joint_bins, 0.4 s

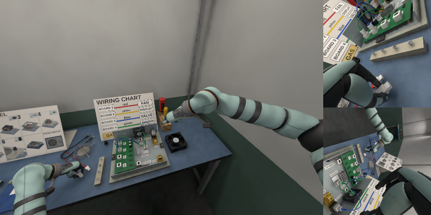R joints 81 54 -63 107 -102 54 116, 494 -21 306, 54 17 -83, -30 96 0, 33, tips 13 8 104, 12 71 106, 6 37 62. L joints 7 15 40 100 78 -111 -19, 380 448 30, 1 1 -100, -90 44 0, 3, tips 13 -28 104, 13 -50 105, 5 -37 56. Torso joints 295. Base. Camera 123 4 642, 82 3 -57, 3 -100 0

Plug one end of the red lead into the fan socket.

128 128 128 128 128 128 128 108 128 128 128 128 128 128 128 128 128 97 119 119 183 147 113 162 0 128 128 128 128 128 128 128 127 126 128 128 128 128
